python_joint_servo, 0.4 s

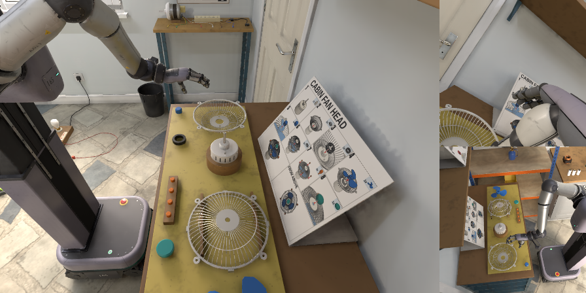R joints 126 -5 40 111 35 69 -19, 540 82 192, 57 20 -80, 82 -22 53, 81, tips 13 -10 103, 18 89 104, 3 90 105, -11 90 102. Torso joints 844. Base. Camera 580 -679 630, 5 72 -69, 100 -5 1
arm.servo_j([2.191, -0.088, 0.692, 1.937, 0.614, 1.208, -0.332])
arm.gripper.move(0.081)
arm.move_thumb(0.013, -0.010, 0.103)
arm.move_index(0.018, 0.089, 0.104)
arm.move_middle(0.003, 0.090, 0.105)
arm.move_ring(-0.011, 0.090, 0.102)
torso.move(0.844)
base.move(0.000, 0.000, 0.000)

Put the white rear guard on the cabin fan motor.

arm.servo_j([2.157, -0.113, 0.887, 1.986, 0.684, 1.446, -0.683])
arm.move_middle(0.003, 0.089, 0.105)
